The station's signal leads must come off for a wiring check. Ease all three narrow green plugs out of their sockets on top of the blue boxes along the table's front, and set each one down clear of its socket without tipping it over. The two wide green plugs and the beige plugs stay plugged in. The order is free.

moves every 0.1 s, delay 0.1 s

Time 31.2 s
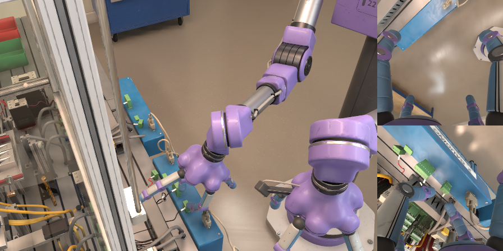C546 R496725404464593498538512408035t500473679i646500658m500527679r354500658 L561682348506600496444506582195t500610679i610500679m500390679r390500679

hold
hold
R500510500
R501520500t500502499i498500502m500497499r503500503
R501523501t500502500i500501500m500498500r499500500
R501518502t500502499i499500501m500498499r502500502
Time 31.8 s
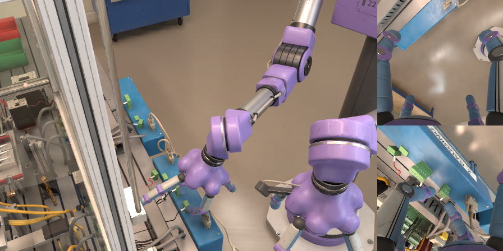C546 R497730404464593498538512408033t500474678i645500658m500526678r355500658 L561682348506600496444506582195t500610679i610500679m500390679r390500679

R501514502i498500502m500498499r503500503
R501512501i500500499r500500499
Rt500501500i499500501r499500499
R500503500i498500501m500499500r500500499
Ri494500505r505500504
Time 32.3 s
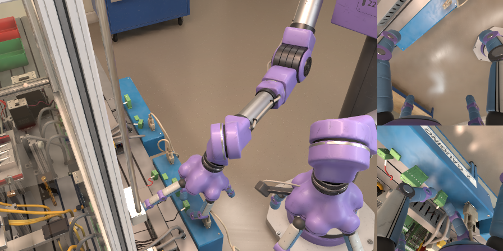C546 R497736405465594498538512408029t500476678i644500659m500524677r356500659 L561682348506600496444506582195t500610679i610500679m500390679r390500679

Ri495500504r506500505
Ri496500503
Rt500503501i506500495m500498501r494500495
Ri507500494
R501501500500500501500t500504501m500497501r493500494
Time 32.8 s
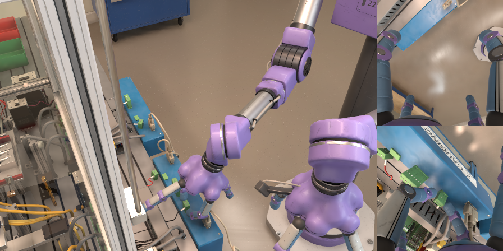C546 R497736405465594497538512408026t500477679i642500661m499523678r359500662 L561682348506600496444506582195t500610679i610500679m500390679r390500679

Rt500505500m501496500
Rt500505500m501495500
Rt500501500m501495500
R500501500m501494500
Rt500509496i499500501m501490495r501500501
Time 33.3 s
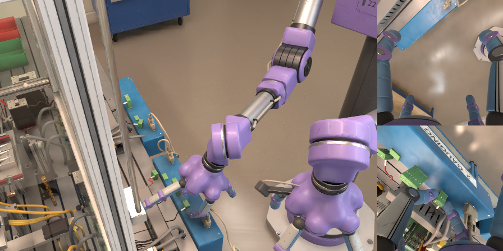C546 R497736405464593497538512408019t500481680i646500657m499520680r354500658 L561682348506600496444506582195t500610679i610500679m500390679r390500679

Rt500521488i494500505m501473483r506500505
Rt500532480i492500506m501460469r508500506
Rt500533477i492500506m501457465r508500506
Ri492500506r508500506
Ri492500506m501458466r508500506
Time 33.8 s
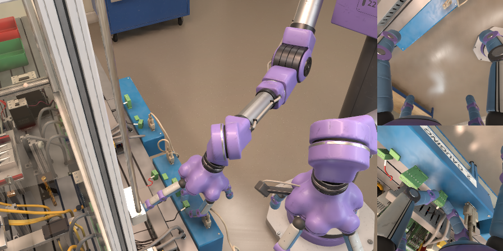C546 R497736405464593498538512408014t500484679i638500664m499518679r362500664 L561682348506600496444506582195t500610679i610500679m500390679r390500679

R500499500i492500505r508500505
R500498500i492500505r508500505
R500497500i492500505r508500505
R500496500i492500505r508500505
R500494500i491500505r509500505
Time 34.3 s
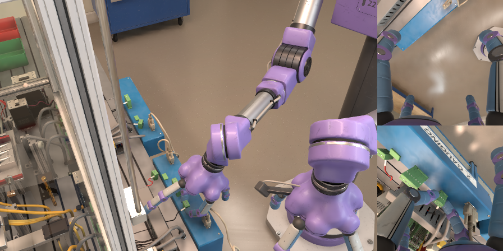C546 R497736405465593498538512408014t500484679i626500672m499518679r374500672 L561682348506600496444506582195t500610679i610500679m500390679r390500679

R500493500i491500504r508500504
R500493500
R501498500
R501498500
hold
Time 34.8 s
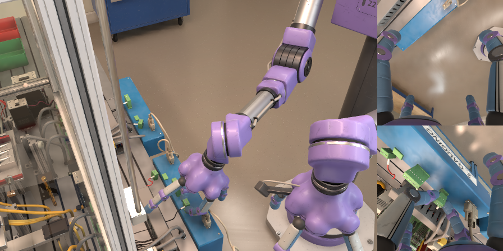C546 R497734405464593498538512408014t500484679i616500676m499518679r383500676 L561682348506600496444506582195t500610679i610500679m500390679r390500679

hold
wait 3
R501500496500500499500
R502500492501500498500
R503500488501500497500
R503501486501500497500
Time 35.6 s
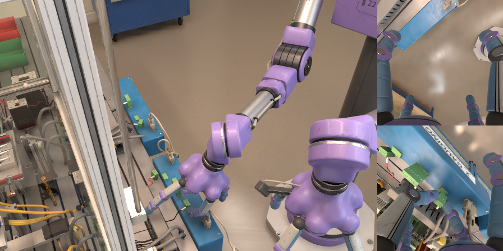C546 R497733403465594498538512408014t500484679i616500676m499518679r383500677 L561682348506600496444506582195t500610679i610500679m500390679r390500679

R503502486501501497500
R503503487501501497500
R502505492501500497500
R501507497501500497500
R500507499
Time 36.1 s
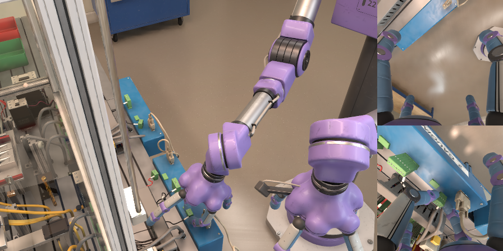C546 R499735397470596501538512408014t500484679i616500676m499518679r383500677 L561682348506600496444506582195t500610679i610500679m500390679r390500679

R500505499
hold
hold
hold
hold
Rt500520488m500472482r501500500
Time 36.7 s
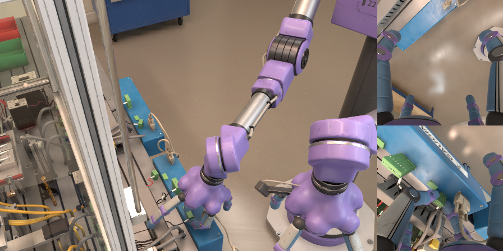C546 R499737397472596501538512408014t500484679i616500676m499518679r383500677 L561682348506600496444506582195t500610679i610500679m500390679r390500679

Rt500503498m500495497r501500500
Rt500498500m500502500r499500500
Rt500496500m500503500r499500500
Rt500493500i506500498m500507500r495500498
Rt500491499i515500492m501509500r484500491
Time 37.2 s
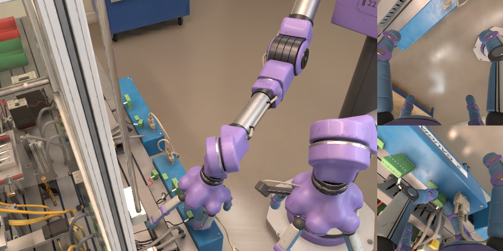C546 R499737397472596501538512408021t500480679i616500676m499520679r382500676 L561682348506600496444506582195t500610679i610500679m500390679r390500679

Rt500494500i517500490m501506500r483500490
Ri516500490r484500489
Ri514500491r486500489
Ri510500493r489500491
Ri508500494
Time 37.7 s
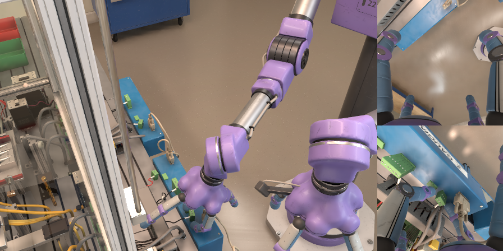C546 R499737397472596501538512408035t500473679i642500661m500527679r358500661 L561682348506600496444506582195t500610679i610500679m500390679r390500679

Ri504500496r496500497
R500498500i505500496
R500493500i505500496
R500488500
R499484500i501500499
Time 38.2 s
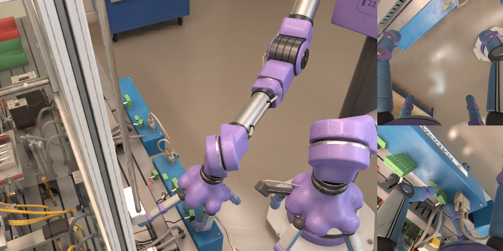C546 R499735397472596501538512408035t500473679i646500658m500527679r354500657 L561682348506600496444506582195t500610679i610500679m500390679r390500679

R499480500i501500499
R500473499
R502465501
R505457505
R506457511
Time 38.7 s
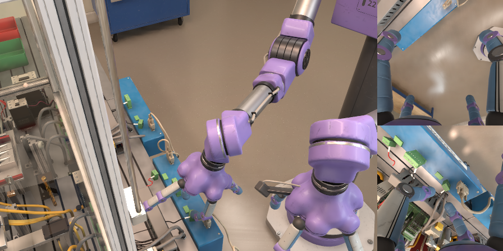C546 R500721397472596501538512408035t500473679i645500659m500527679r354500658 L561682348506600496444506582195t500610679i610500679m500390679r390500679

R506463517
R505473520
R505483519
R504491514
R503497507
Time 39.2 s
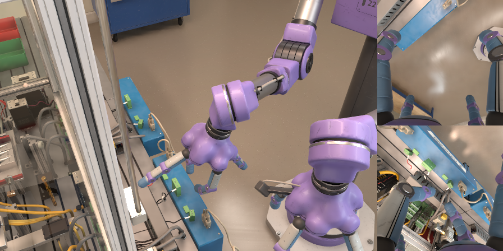C546 R502706406472596500538511408035t500473679i645500659m500527679r354500657 L561682348506600496444506582195t500610679i610500679m500390679r390500679

hold
hold
hold
hold
hold
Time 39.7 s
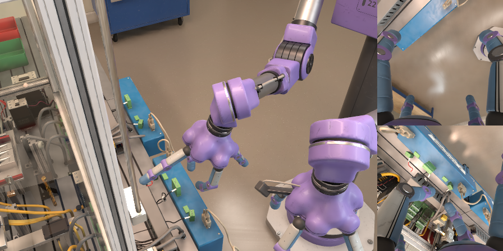C546 R503705407472596501538512408035t500473679i645500659m500527679r354500657 L561682348506600496444506582195t500610679i610500679m500390679r390500679

hold
hold
hold
hold
hold
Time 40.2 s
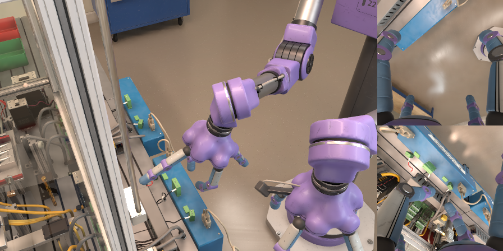C546 R503705407472596501538512408035t500473679i645500659m500527679r354500657 L561682348506600496444506582195t500610679i610500679m500390679r390500679

done
